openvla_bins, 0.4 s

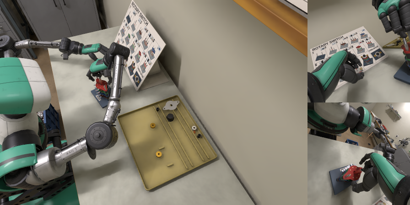R -249 -100 908, -6 56 83, -98 -19 6, 42, tips 16 8 119, 15 86 120, 7 44 73, -10 40 65, -21 39 58. L -252 -221 1039, 63 57 53, -78 47 42, 20, tips 15 -30 124, 21 -64 125, 4 -65 125, -12 -65 122, -27 -67 109. Base. Camera 806, 2 -58 -82

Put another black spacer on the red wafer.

129 117 113 128 128 128 112 128 128 128 128 128 128 128 128 128 128 128 128 128 128 130 128 128 128 128 128 128 53 128 128 128 128 128 128 128 128 128 128 128 128 128 128 128 128 128 128
